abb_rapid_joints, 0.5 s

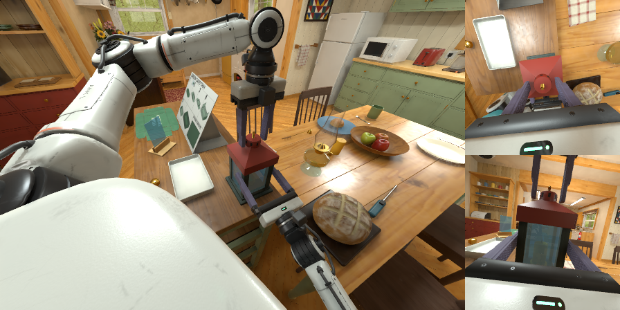R joints 29 4 -65 81 -13 12 -139, 439 259 110, 33 93 17, 94 -33 0, 112. L joints 112 55 -94 100 105 -102 117, 448 286 227, 0 0 -100, 95 -32 0, 66. Torso joints 403. Base. Head 45 41. Camera 130 59 500, 53 53 -66, 70 -71 0
T_ROB_R: MoveAbsJ [28.9,3.6,-65.5,81.1,-13.1,12.1,-138.6], vmax, fine, tool0;
T_ROB_R: g_MoveTo 111.9;
T_ROB_L: MoveAbsJ [112.0,54.9,-94.0,99.9,105.0,-101.7,117.3], vmax, fine, tool0;
T_ROB_L: g_MoveTo 66.5;
Set_torso [403.5];
Set_base [0.0,0.0,0.0];
Set_head [44.7,41.4];

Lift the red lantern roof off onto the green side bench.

T_ROB_R: g_MoveTo 104.9;
T_ROB_L: MoveAbsJ [112.1,54.8,-93.8,99.9,105.1,-101.8,117.4], vmax, fine, tool0;
T_ROB_L: g_MoveTo 36.3;
Set_head [44.6,41.3];
